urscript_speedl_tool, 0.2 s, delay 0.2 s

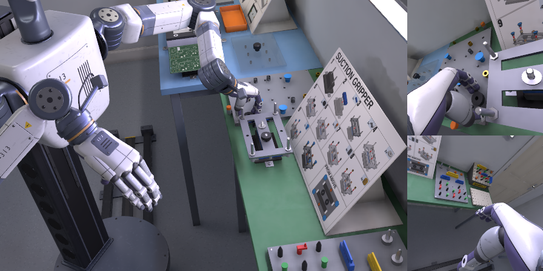R -203 626 605, 0 100 0, 89 0 -45, 96, tips 15 -12 123, 21 106 124, 4 106 125, -13 107 122, -28 104 102. L 53 905 1161, 0 100 1, -81 0 -58, 42, tips 15 -18 125, 24 -76 126, 6 -75 126, -10 -40 66, -22 -39 60. Base. Camera 1754, -6 64 76, 100 10 0

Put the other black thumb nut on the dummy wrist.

speedl(in_tool([0.000, 0.000, 0.000, 0.00, 0.00, 0.00]), a=5) # right
rq_move(0) # right
set_thumb([0.000, 0.000, 0.000]) # right
set_index([0.000, 0.000, 0.000]) # right
set_middle([0.000, 0.000, 0.000]) # right
set_ring([0.000, 0.000, 0.000]) # right
set_little([0.000, 0.000, 0.000]) # right
speedl(in_tool([0.000, 0.000, 0.000, 0.00, 0.00, 0.00]), a=5) # left
rq_move(239) # left
set_thumb([0.005, -0.097, -0.026]) # left
set_index([-0.005, 0.064, -0.011]) # left
set_middle([0.000, 0.056, -0.016]) # left
set_ring([0.000, 0.000, -0.015]) # left
set_little([0.002, 0.002, -0.014]) # left
set_base([0.000, 0.000, 0.00])
